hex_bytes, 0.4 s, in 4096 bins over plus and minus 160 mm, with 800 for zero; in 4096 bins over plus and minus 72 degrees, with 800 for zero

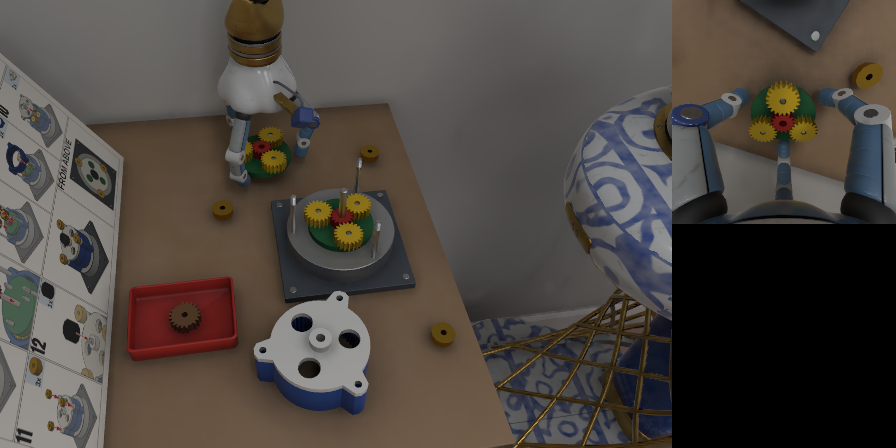R -71 538 592, 0 100 0, -99 0 -16, 85, tips 0 -51 146, 44 25 147, -44 25 146. Base. Camera 565, 4 75 66, 100 -5 0

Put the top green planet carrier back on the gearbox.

7F880080E8008008007648008388007CD7DB80183F7DC801800800800
